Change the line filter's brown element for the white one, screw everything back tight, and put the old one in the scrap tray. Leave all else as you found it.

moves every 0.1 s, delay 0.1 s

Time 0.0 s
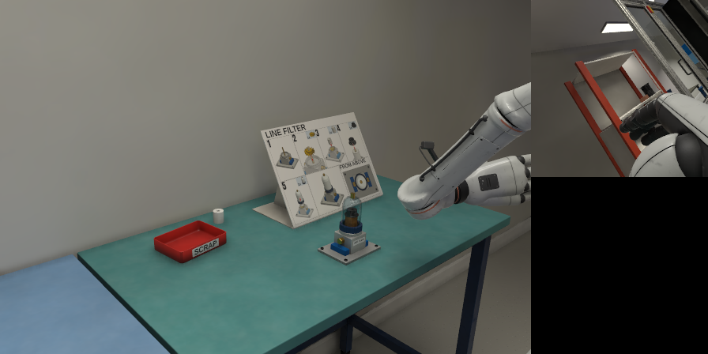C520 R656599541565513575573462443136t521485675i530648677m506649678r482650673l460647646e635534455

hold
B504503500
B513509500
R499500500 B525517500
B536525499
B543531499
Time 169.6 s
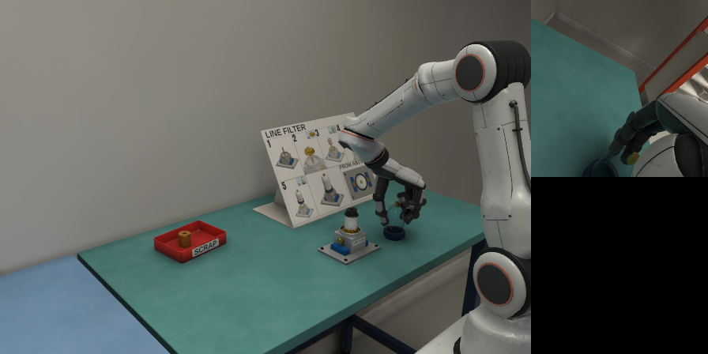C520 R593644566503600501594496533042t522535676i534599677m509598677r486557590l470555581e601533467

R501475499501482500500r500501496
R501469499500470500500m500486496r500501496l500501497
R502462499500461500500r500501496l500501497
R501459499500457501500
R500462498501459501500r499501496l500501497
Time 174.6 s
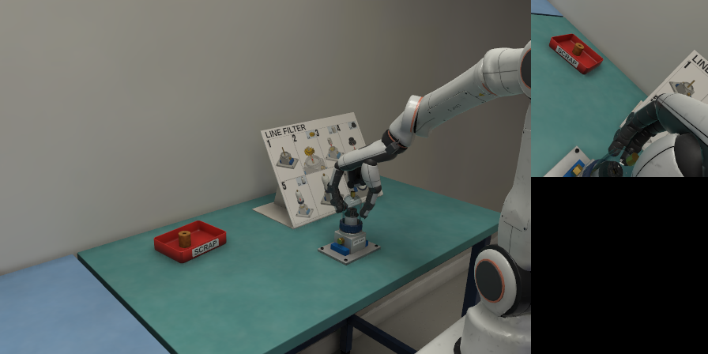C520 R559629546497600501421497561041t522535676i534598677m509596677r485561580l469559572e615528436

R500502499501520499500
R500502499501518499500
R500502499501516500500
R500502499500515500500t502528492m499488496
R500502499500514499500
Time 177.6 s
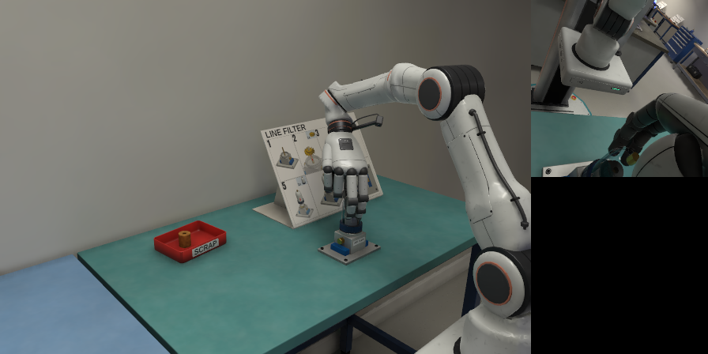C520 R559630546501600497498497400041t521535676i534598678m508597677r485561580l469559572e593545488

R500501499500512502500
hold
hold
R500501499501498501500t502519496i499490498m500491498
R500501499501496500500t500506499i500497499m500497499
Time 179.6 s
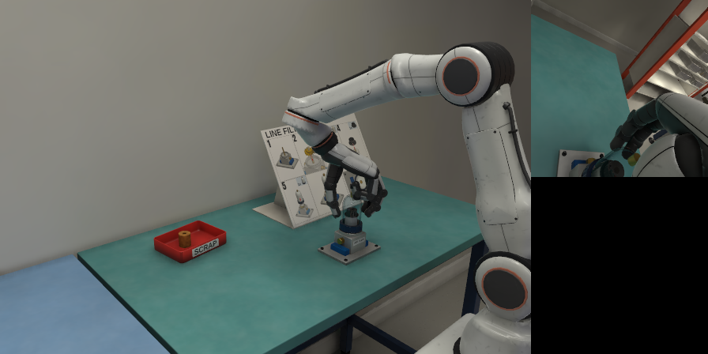C520 R559630545503600500596497529059t521527676i534607678m509607678r486558593l469556582e594532460

R502498499502450500500
R501498499502450501500l501499501
R502498499501452501500
R502498499501457501500
R501498499501463502500
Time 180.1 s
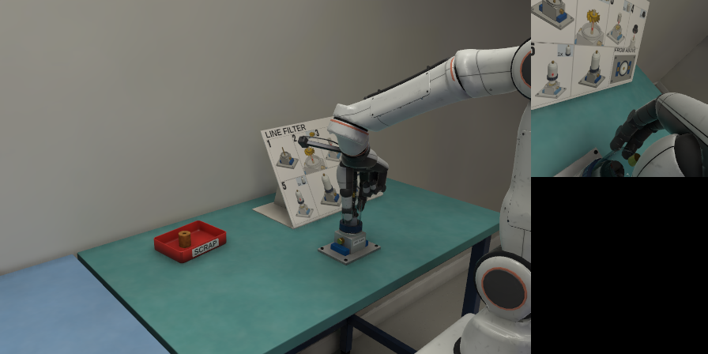C520 R559630545502600502531497595059t521527676i534607678m509607678r486557594l470555584e614528438

R501498500501469502500
R501498500502474502500
R501498500502478501500
R501498501501482501500
R501498501500484501500
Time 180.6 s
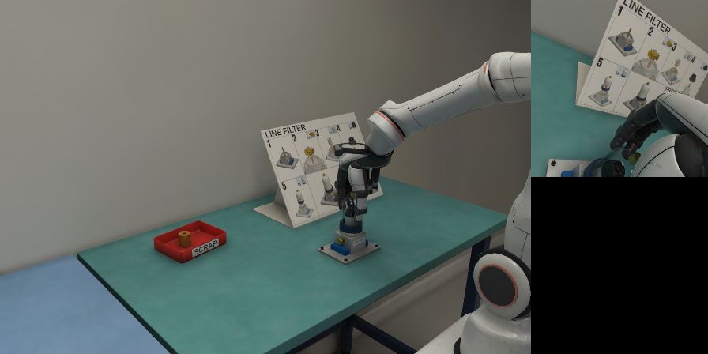C520 R559630545500600503475497597059t521527676i534607678m509607678r486557594l470555584e620528429

R501498501500485501500
R501499501500485501500
R501499501500485501500
R501499501500485501500
R501499500500484501500
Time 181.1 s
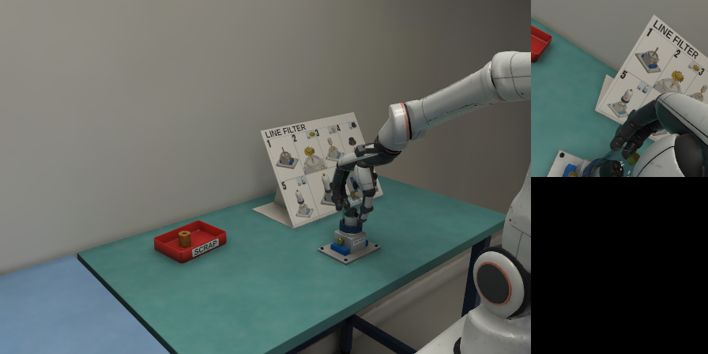C520 R559630546499600503448497586059t521527676i534607678m509607678r486557594l470555584e618528429

R500499500500482501500
R500499501500480501500
R500499501500477501500
R500499501500473501500
R500499501499469500500
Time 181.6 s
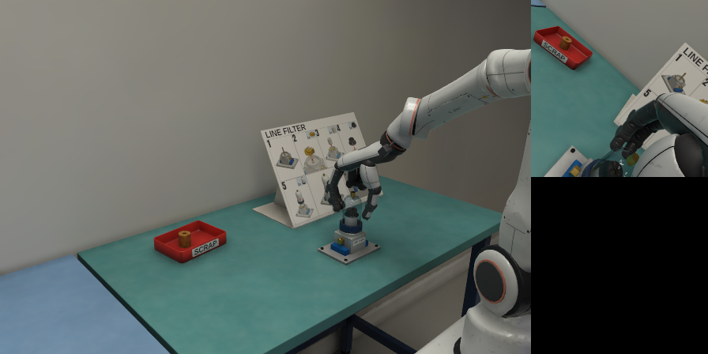C520 R559630546498600503421497562059t521527676i534607678m509607678r486557594l470555584e615528435

R500500501499465500500
R500500501499463501500
R500500501498465500500
R500500500498473500500
R500500500498486500500
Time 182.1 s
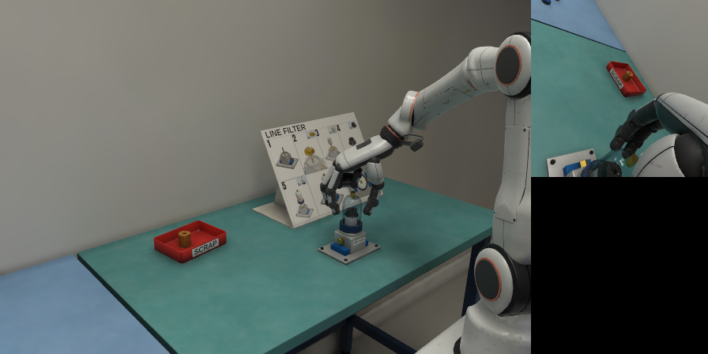C520 R559629546497600502400497503059t521527676i534607678m509607678r486557594l470555584e611529454

hold
R501500499
hold
Rt500504500i500496500m500495500
R501500499500501500500t500510500i500490500m500490500
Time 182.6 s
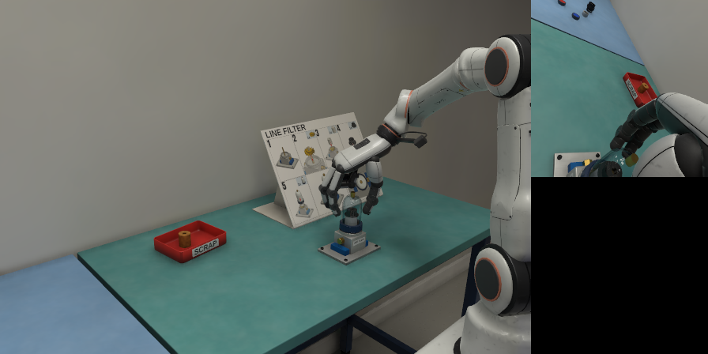C520 R559630546497600500401497490059t521527676i534606678m509607678r486557594l470555584e610530459

R501500499500502500500t500506500i500493500m500493500
R501499499500503500500t501506499i499498500m500498499r500501499l500500499
R500499499500506500500t502516497i499495499m500496498r500501496l501501497
R500499499500510500500t503527493i498489497m499490496r500500496l501501496
R500499499500519500500t503529492i499487496m499489496r500500496l501501496
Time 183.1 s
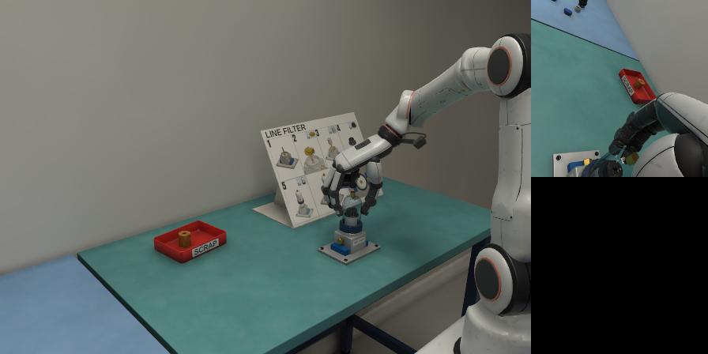C520 R559630546497600500400497498043t521535676i533599678m509598677r486557591l470556582e611530458

R500499499500531500500t503531491i498484496m499487496r500500496l501501496
R500499498501537500500t503530492m500488497r500500496
R500499498502536500500r500501496l500501497
R500499499502532500500r500501496l500501497
R500499499501528500500r500501496l500501497
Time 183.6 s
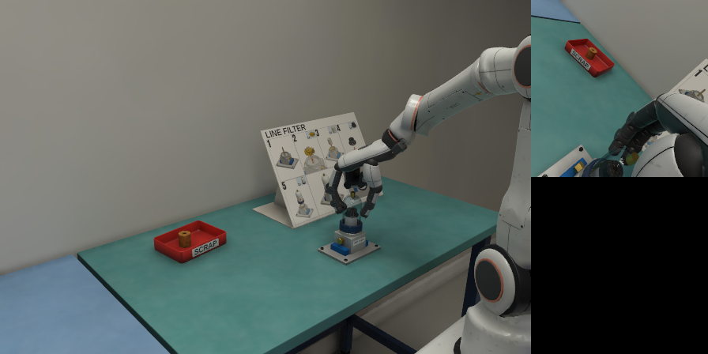C520 R559630546498600501415497553041t520536676i533599677m509597677r486558585l470557577e613528441

R500499499501524500500
R500500499501521500500r500501497l500501497
R500500499501519500500
R500499499501517499500
R500500499501515499500r499502499
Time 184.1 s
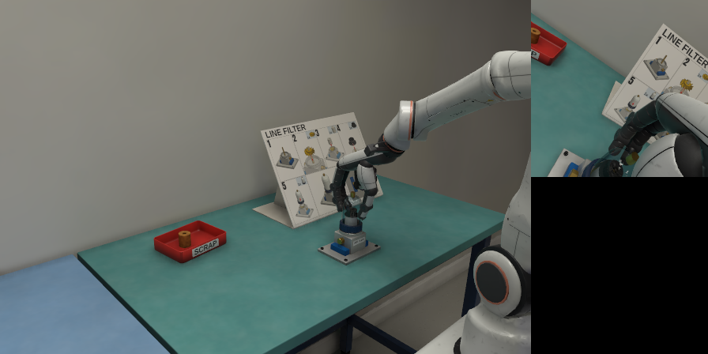C520 R559630546498600502444497583041t520536676i533599677m509597677r486559581l469559573e617528430

R500500500501514500500
R500500500500514500500
R499500500500514499500
R500500499500515499500
R500500499500517500500
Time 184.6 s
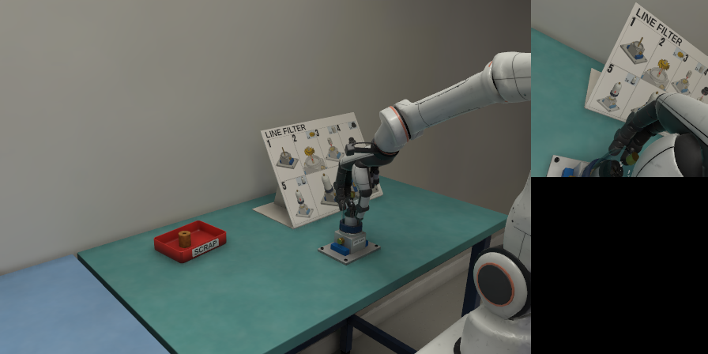C520 R559630545499600503468497595041t520536676i533599677m509597677r486560580l469559572e619528428

R500500500500520500500
R500500500500523499500
R500500499500527499500
R500500500500535499500
R500500500500541499500
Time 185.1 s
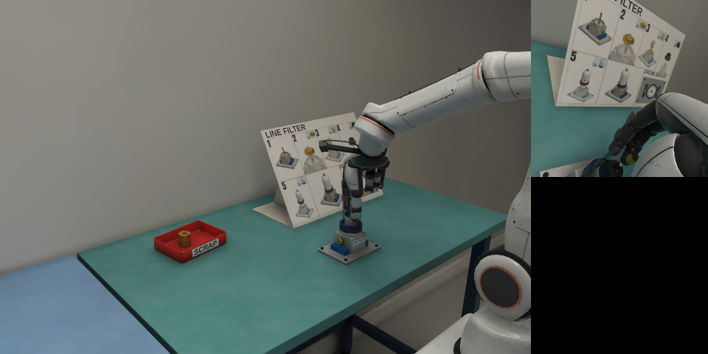C520 R559629545499600504511496599041t521536676i534599678m509597677r486560580l469559572e619528431

R499500500499545499500
R499500500499548499500
R499500500499550499500
R500500501498551499500
R500500501498553499500
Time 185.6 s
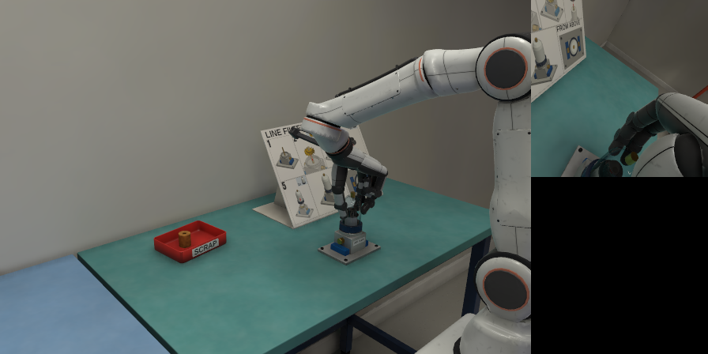C520 R559629545502600504584496554041t521536676i534599678m509597677r486560580l469559572e603529450

R500500501498554499500
R500500500498555500500
R500500500498555500500
R501500501498555500500
R501500501499555501500
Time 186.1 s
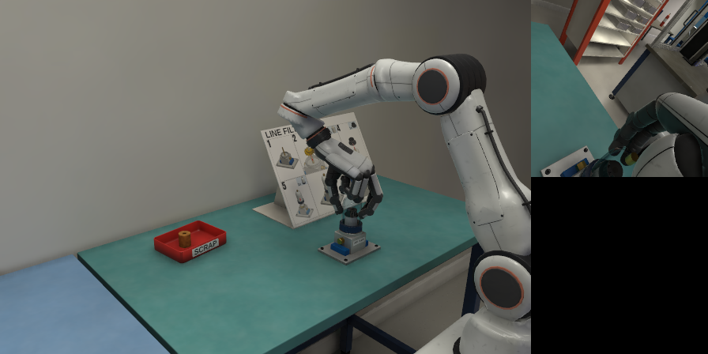C520 R558630545504600500590496457041t520536676i534598678m509597677r486560580l469559572e586539474

R501500500499555501500
R501500500499553502500
R501500500499549502500
R501499500499545502500
R501499500499540502500
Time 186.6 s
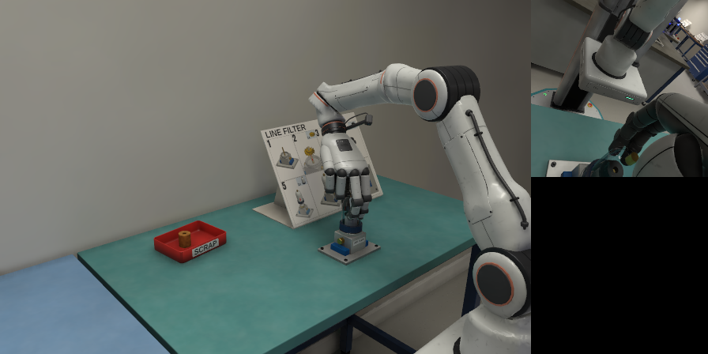C520 R558630546503600498514497401041t520536676i534598678m509597677r486560580l469559572e590546488

R501499499500533502500
R501499499500520502500
Rt506530491m500487495r500501499
hold
R500499498501500502500
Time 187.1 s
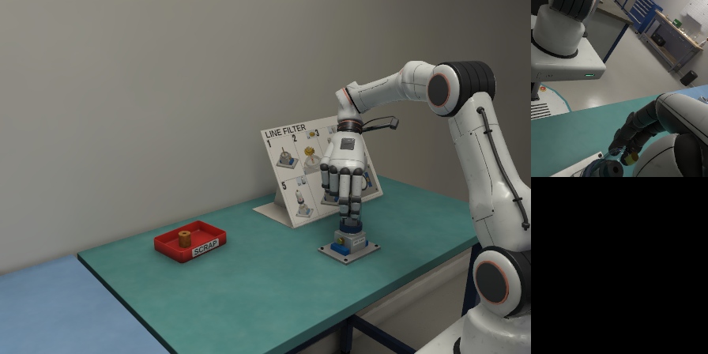C520 R558630546501600497475497403041t520536676i534598678m509597677r486561580l469559572e596544487

hold
hold
R500499499499498501500t503523494i499489498m500491497
R500499499499496501500t501508498i500496499m500497499
R501499498500495501500t500499500i500501500m500501500
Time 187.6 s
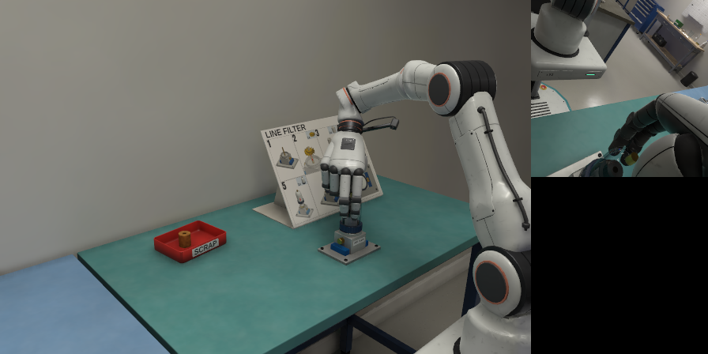C520 R558630546500600497476497403041t521536676i534599678m509596677r486561580l469559572e596543487

R501499498500493501500t500499500m500501500
R500499498500481500500t500499500i499502500m500502500
R499500499500468500500t500499500i500503500m500502500
R499500498500458500500t499494500i500506500m500506500r500499502l500499502
R500500498500453499500t500492500m500509500r500500505
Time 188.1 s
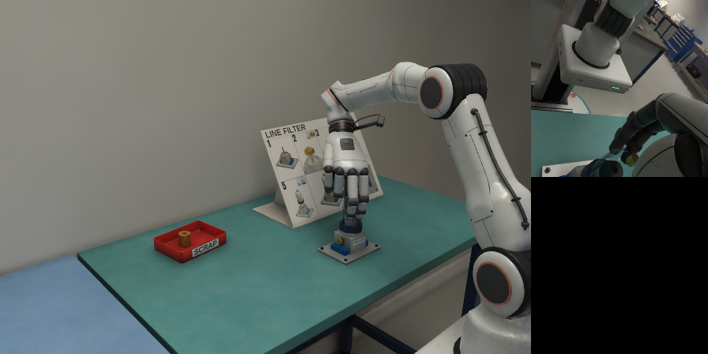C520 R559630546500600497513498401047t521532676i533602678m509599677r486561580l469559572e593545488

R499500498500449498500t500495500m500506501r500498505l501497507
R499500498500445498500r500498509l501499505
R500499497500443499500i500501500l502497505
R501498497500444499500r500499507l501498504
R501498498501443499500r500500503l501498504
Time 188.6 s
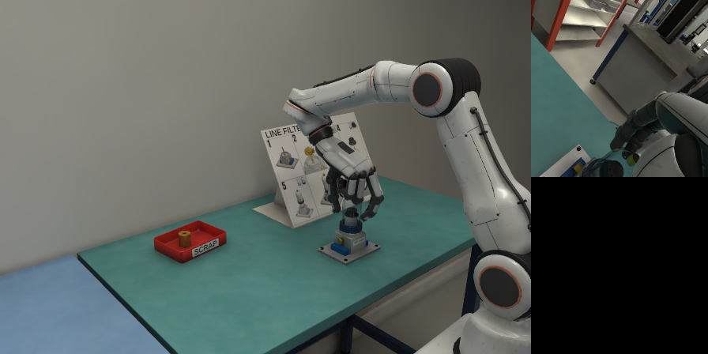C520 R559630545502600499591498458059t521526676i534606678m509607678r486558590l470555580e586542478

R501499499501444499500r500500503
R501499499501444499500r500499501l500501502
R501499499501445499500r500499501
R501499498501446500500l500501501
R502498498501449501500
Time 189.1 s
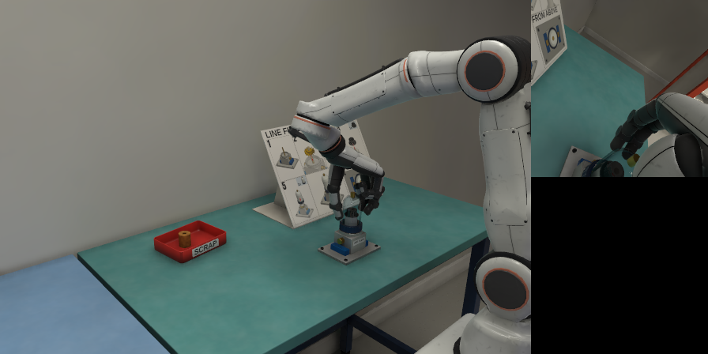C520 R559630546504600502582496557059t521526676i534607678m509607678r486557594l470555584e598530455

R502498498501450501500
R502499499501452501500
R501499499501457501500
R501499499501463502500
R501498500501469502500
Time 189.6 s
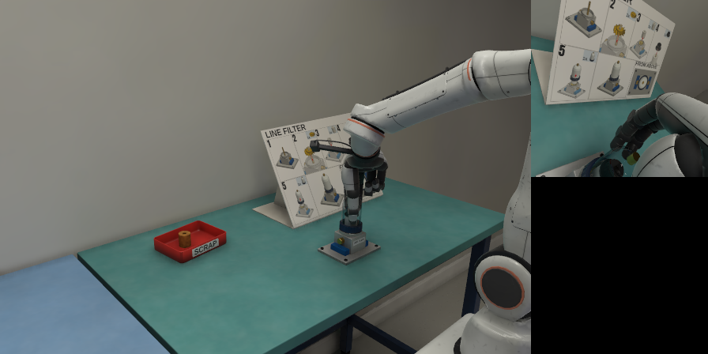C520 R559630545502600503509497600059t521526676i534607678m509607678r486557594l470555584e617528435

R501498501501474501500
R501498501501478501500
R501498501501482502500
R501499501500484502500
R501499501500485501500
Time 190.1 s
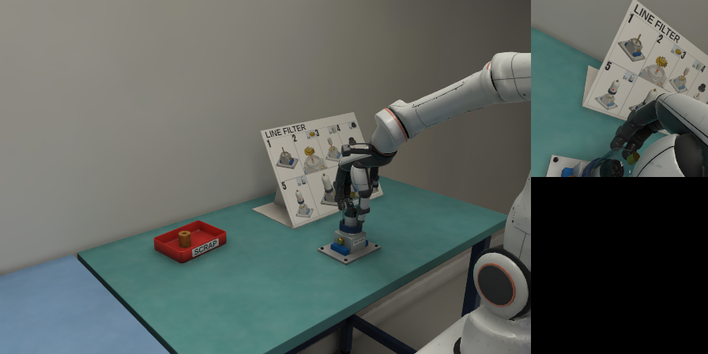C520 R559630545500600503466497594059t521526676i534607678m509607678r486557594l470555584e619528428

R500499501500486501500
R500499500500486501500
R500499500500485501500
R500499501500484501500
R500499501500482501500
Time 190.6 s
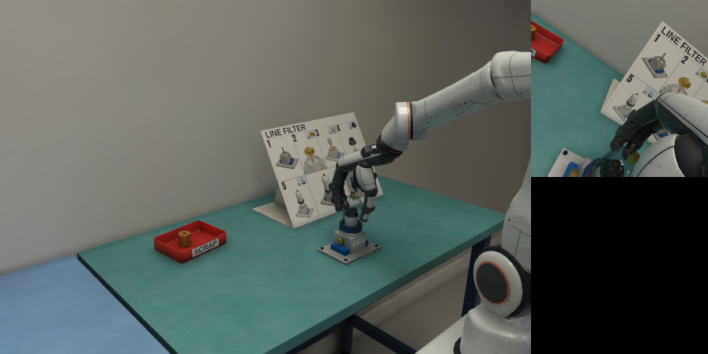C520 R559630545499600503441497581059t521526676i534607678m509607678r486557594l470555584e617528429

R501500501500479501500
R500500501500477501500
R500499501499474501500
R500499501499470501500
R500500502499465501500
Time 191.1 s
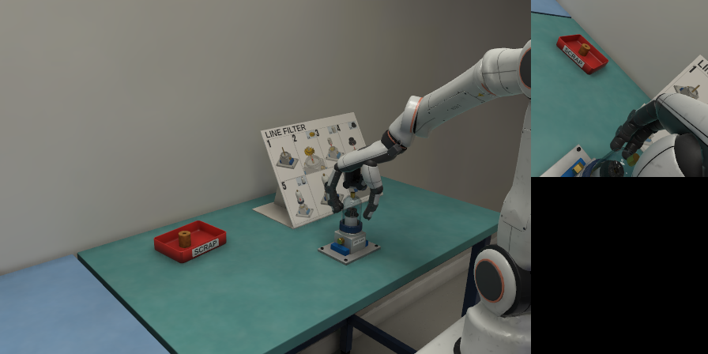C520 R559630546498600503412497548059t521526676i534607678m509607678r486557594l470555584e614528438

R500500501499462500500
R500500501499464500500
R500500501498473500500
R500500501498486500500
hold
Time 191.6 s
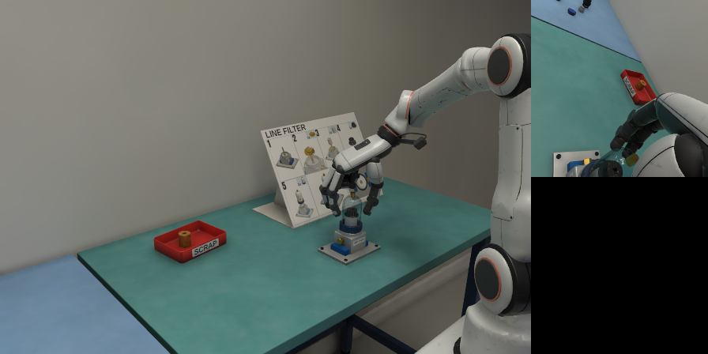C520 R559630546497600501400497491059t521526676i534607678m509606678r486557594l470555584e611529457

hold
R501500499499502500500t500502500i500499500m500498500
R501499499499503500500t500508500i500493500m500492500
R501499499500503500500t500512500i500489500m500489500
R501499499500503500500t500501500i500501500m500499500
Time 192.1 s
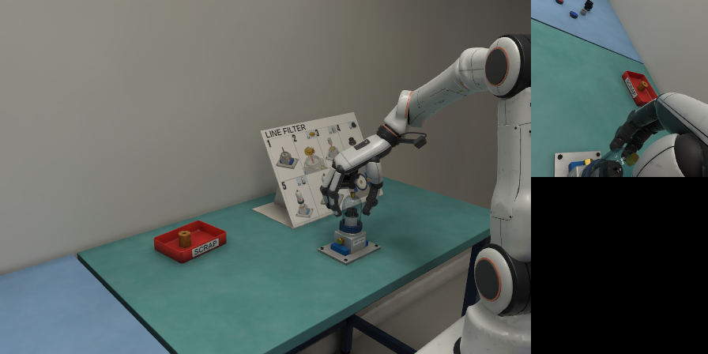C520 R559630546497600500400497493050t521531676i534603678m509602678r486557594l470555584e610530459

R500500499500508500500t501507499i500499500m500498499r500500498l501500499
R500500499500515500500t502518496i499493498m500493497r500500496l501501497
R501499499501526500500t503531492i498484497m500485495r500500496l501501496
R500499498501536500500t504531492i498486497m500487496r500500496l501501496
R500498497501537501500t504531491i498485497m500486496r500500496l501501496
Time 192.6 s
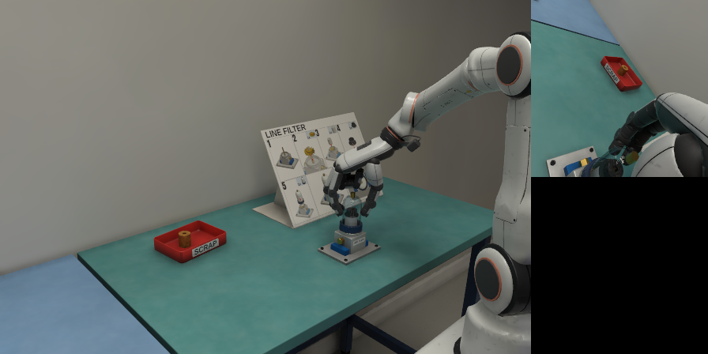C520 R559630546498600500403498523041t520536676i533599677m509597677r486557590l470556581e612528451

R500499498501534501500r500500496
R499499498501530500500r500501496l500501497
R499499498501526499500i498485496r500501496l500501497
R499499498501522500500
R499499498501519500500r499501496l500501497
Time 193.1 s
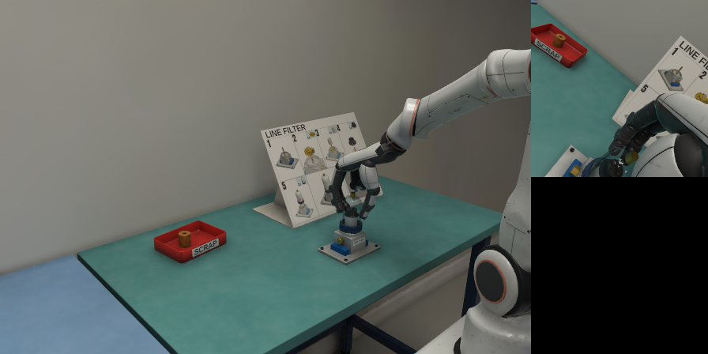C520 R560630546498600502431497572040t520536676i533599678m509596677r486558584l470558575e615528434

R499499499501517499500
R499499499501516499500
R499499499501515500500r500502498l500501499
R499499499501514500500
R499499499500514500500
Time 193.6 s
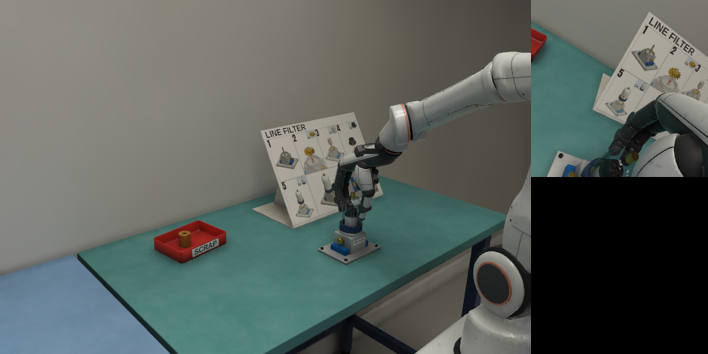C520 R560630546498600503456496590040t520536676i533599678m509596677r486559580l469559573e618528428

R499499499500515500500t505530491r499502499
R499500499500517499500
R499500499500518499500
R499500499500521499500
R499500499500525499500
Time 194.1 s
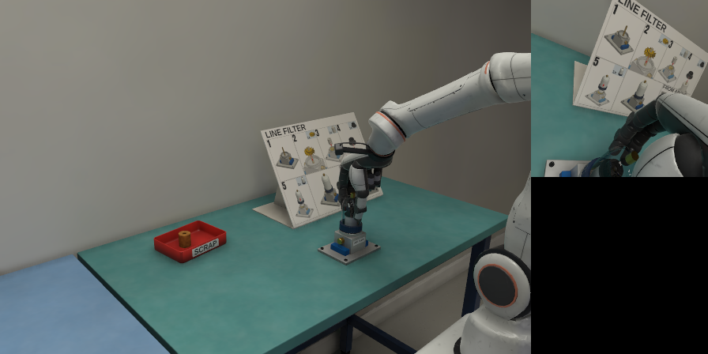C520 R560630545499600503485497599040t520536676i533599678m509596677r485561579l469560572e620528429

R499500500500532499500
R498499500500539499500
R498499500500544499500
R498499501500546499500
R499499501500549499500
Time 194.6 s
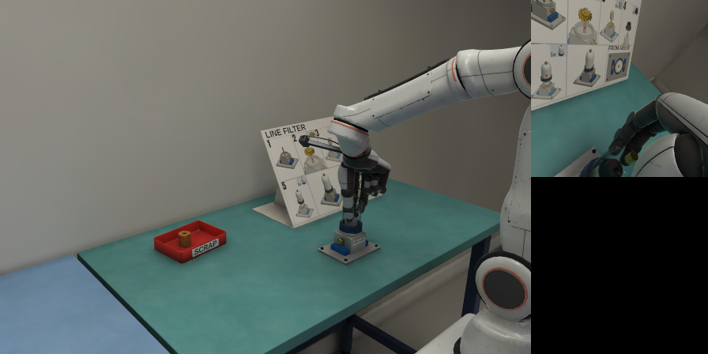C520 R559630545501600504552496586040t521536676i533599678m509596677r485561579l469560572e613528440

R499499501499551499500
R499499502499553499500
R499499502499554499500
R500499502499554500500
R500499502499555500500
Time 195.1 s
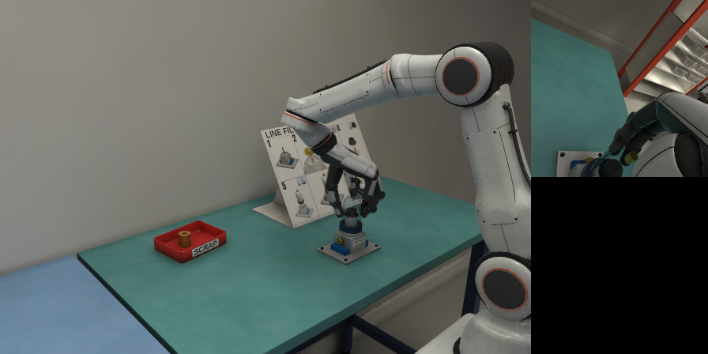C520 R558630545503600502600496505040t521536676i533599678m509596677r485561579l469560572e592533462

R501499502499555500500
R501499502499555500500t504529492i499486497m499488496
R502499502499555501500
R502499501499554501500
R503499501499551501500
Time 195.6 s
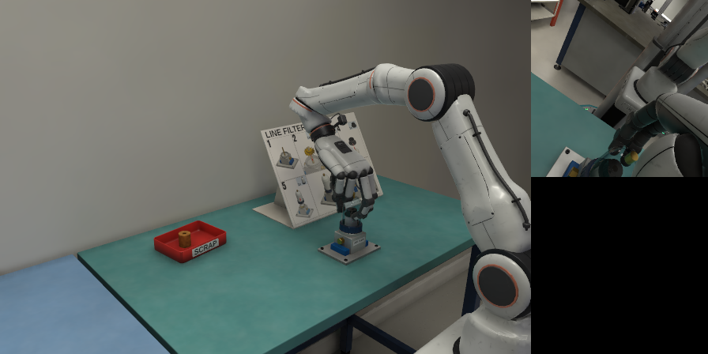C520 R558630545503600498556497417040t520536676i534599678m508596677r485561579l469560572e586545483

R503499500500548501500t505528492i498487497m500489496
R503499500500543501500t505527493
R503499499500538501500m500490496
R502499499500526502500t506526493i498488497
R502499499500512502500
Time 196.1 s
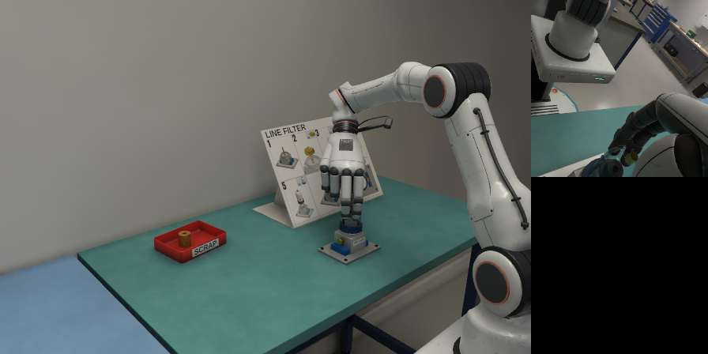C520 R558630546501600497480497402040t520536676i534598678m508595677r485561579l469560572e595544488

hold
hold
R502499498500498501500t503520495i499491498m500493497
R502499498500496500500t501506499i500497499m500498499
R501499498500495500500t500499500i500501500m500501500
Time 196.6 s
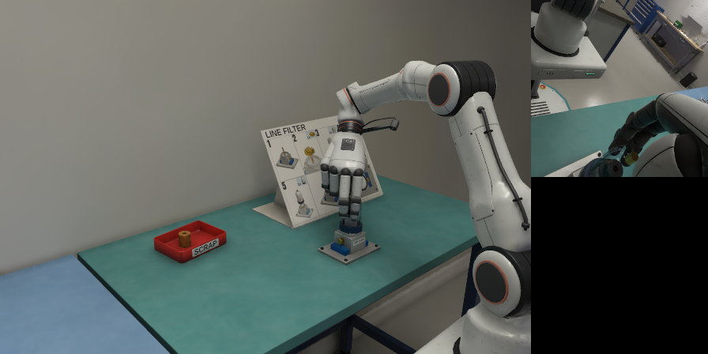C520 R558630546499600497476497403041t520535676i534599678m508596677r485561579l469560572e596543487

R501499498500493500500t500499500i500501500m500501500
R501499498500481500500t500499500i500502500m500502500
R501500498500468500500t500499500i500503500m500502500
R499500498500458499500t500494500i500506500m500507500r500499502l500499502
R499500498500452499500t501492499i500506500m501508500r500498506l501497504
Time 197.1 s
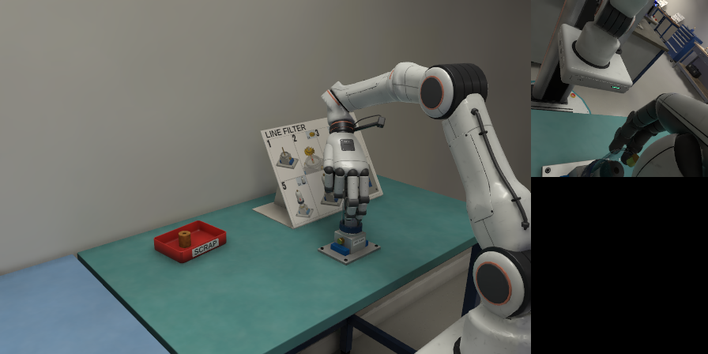C520 R559630546500600498513498401047t520532677i534602678m508599677r485561579l469560572e593545488

R499500498500448499500t501493500i500503501r500498505l501497508
R500499498500445498500t501498500i500501500r500498509l501499504
R500499498500444498500r500500506l500500502
R501499498501443498500m500501501r500501505l500500502
R502499498501443499500t500501500r500500503
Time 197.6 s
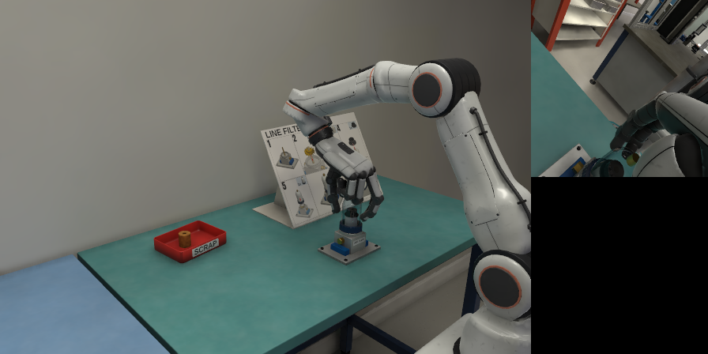C520 R559630545502600498590497457060t521525676i534606678m509606677r486558590l469557579e585542478

R501498498501444499500l501500502
R501498499501444499500r500499502l501500502
R501498499501444499500r500499502l501500502
R501498499501447500500l500500502
R502498499501449501500l500499502
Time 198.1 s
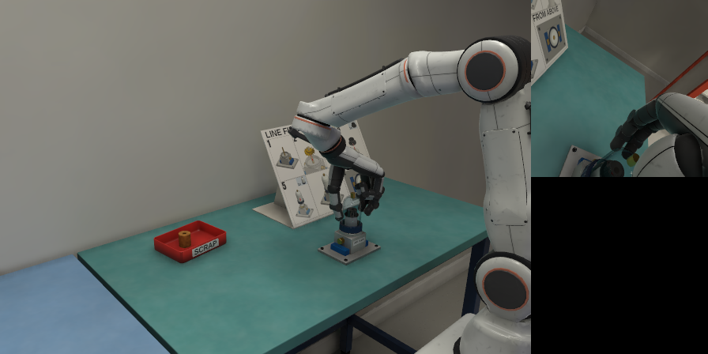C520 R559630545504600501582496557060t521526676i534607678m509607678r486557593l469557583e598530455

R502499499501451501500
R501499499501452501500l501499501
R501498499501458501500
R501498499501464502500
R501498500501469502500
